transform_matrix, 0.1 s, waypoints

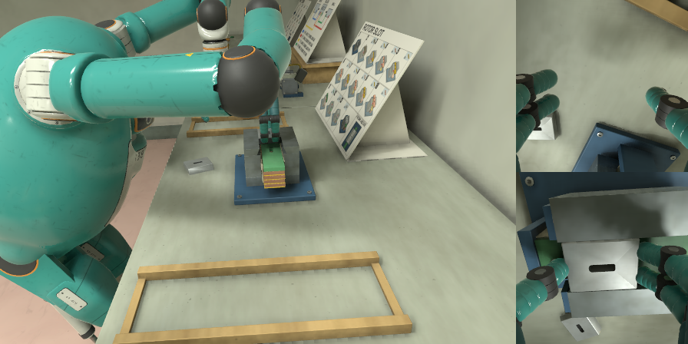R 437 -110 100, 1 0 -100, -11 -99 0, 54, tips 0 -36 145, 12 35 146, -12 35 147. L 347 83 93, 0 0 -100, 97 24 0, 72, tips 0 46 145, 12 -44 147, -12 -44 147. Base. Camera 305 -941 401, 11 90 -43, 99 -15 -5
right matrix: 0.994 -0.114 0.008 0.437 -0.113 -0.994 -0.005 -0.110 0.009 0.004 -1.000 0.100; gripper: 0.054; thumb: 0.000 -0.036 0.145; index: 0.012 0.035 0.146; middle: -0.012 0.035 0.147
left matrix: -0.236 0.972 0.002 0.347 0.972 0.236 0.003 0.083 0.002 0.002 -1.000 0.093; gripper: 0.072; thumb: 0.000 0.046 0.145; index: 0.012 -0.044 0.147; middle: -0.012 -0.044 0.147
base: 0.000 0.000 0.000

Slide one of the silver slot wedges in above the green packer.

right matrix: 0.993 -0.114 0.008 0.438 -0.114 -0.994 -0.004 -0.106 0.009 0.003 -1.000 0.100; gripper: 0.039; thumb: 0.000 -0.013 0.139; index: 0.012 0.017 0.143; middle: -0.012 0.017 0.143
left matrix: -0.236 0.972 0.002 0.347 0.972 0.236 0.002 0.083 0.002 0.002 -1.000 0.093; gripper: 0.073; thumb: 0.000 0.045 0.145
